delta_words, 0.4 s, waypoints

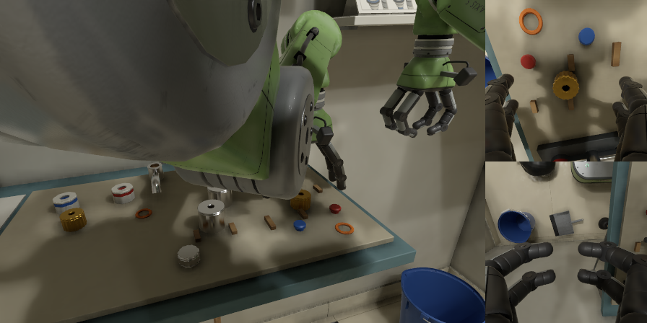R 339 198 559, 0 100 0, -97 0 -24, 26, tips 19 -21 131, 18 21 131, -18 21 130, -18 -21 130. L 107 271 499, 0 100 -1, -99 0 -16, 126, tips 19 73 147, 18 -73 147, -18 -73 147, -18 73 147. Base. Camera 336, -1 41 91, 100 3 0

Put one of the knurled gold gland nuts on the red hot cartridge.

R right 0 close 1t500500500i500502500m500500500r500500500 L left 1 down 2 away 1 close 15t500488500i500510500m500511500r500490500 B500500500
